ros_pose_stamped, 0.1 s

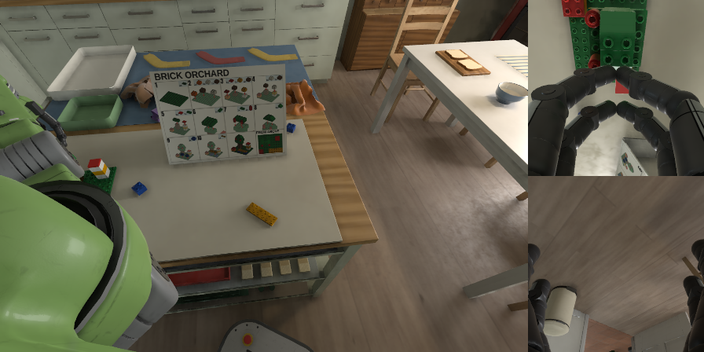R 157 -588 818, -6 -20 -98, 96 -27 0, 126, tips 18 -74 147, 18 74 147, -18 74 147, -18 -74 147. L 304 759 1038, 3 -4 -100, 83 56 0, 0, tips 18 6 147, 18 -8 147, -18 -6 147, -18 8 147. Base. Head 24 52. Camera 100 32 1515, 56 24 -79, 40 -92 0
right_pose: {position: {x: 0.1568, y: -0.5876, z: 0.8183}, orientation: {x: 0.793, y: 0.599, z: -0.085, w: 0.065}}
right_gripper: {position: 0.1261}
right_thumb: {thumb_x: 0.0184, thumb_y: -0.0739, thumb_z: 0.1467}
right_index: {index_x: 0.0184, index_y: 0.0737, index_z: 0.1467}
right_middle: {middle_x: -0.0184, middle_y: 0.0737, middle_z: 0.1467}
right_ring: {ring_x: -0.0184, ring_y: -0.0737, ring_z: 0.1467}
left_pose: {position: {x: 0.3036, y: 0.7590, z: 1.0382}, orientation: {x: 0.467, y: 0.884, z: -0.012, w: 0.025}}
left_gripper: {position: 0.0000}
left_thumb: {thumb_x: 0.0181, thumb_y: 0.0064, thumb_z: 0.1469}
left_index: {index_x: 0.0184, index_y: -0.0078, index_z: 0.1470}
left_middle: {middle_x: -0.0184, middle_y: -0.0064, middle_z: 0.1471}
left_ring: {ring_x: -0.0184, ring_y: 0.0082, ring_z: 0.1467}
base: {forward: 0.0000, left: 0.0000, turn_left: 0.000}
head: {pan: 0.411, tilt: 0.909}

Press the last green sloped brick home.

right_pose: {position: {x: 0.1568, y: -0.5879, z: 0.8181}, orientation: {x: 0.793, y: 0.599, z: -0.084, w: 0.064}}
right_index: {index_x: 0.0184, index_y: 0.0736, index_z: 0.1467}
right_middle: {middle_x: -0.0184, middle_y: 0.0736, middle_z: 0.1467}
right_ring: {ring_x: -0.0184, ring_y: -0.0736, ring_z: 0.1467}
left_pose: {position: {x: 0.3039, y: 0.7588, z: 1.0373}, orientation: {x: 0.467, y: 0.884, z: -0.011, w: 0.025}}
left_thumb: {thumb_x: 0.0181, thumb_y: 0.0027, thumb_z: 0.1459}
left_index: {index_x: 0.0184, index_y: -0.0023, index_z: 0.1455}
left_middle: {middle_x: -0.0184, middle_y: -0.0016, middle_z: 0.1456}
left_ring: {ring_x: -0.0184, ring_y: 0.0028, ring_z: 0.1457}
base: {forward: -0.0001, left: 0.0000, turn_left: 0.000}
head: {pan: 0.413, tilt: 0.909}
